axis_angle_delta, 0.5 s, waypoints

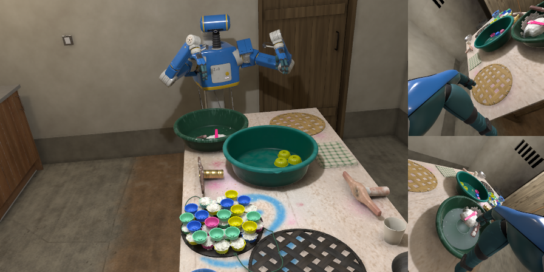R 557 -249 320, 0 0 -100, 100 0 0, 96, tips 15 -12 123, 21 106 124, 4 106 125. L 567 271 277, 0 0 -100, -100 0 0, 96, tips 15 12 123, 21 -106 124, 4 -106 125. Base. Camera 2655 -769 1007, -87 20 -45, 27 96 -8

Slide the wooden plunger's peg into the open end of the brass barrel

right position: 0.1 -0.1 -0.1
left position: 0.1 -0.1 0.0; rotation: 0.51 0.86 0.03 0.1
base: 1.1 -13.5 9.2
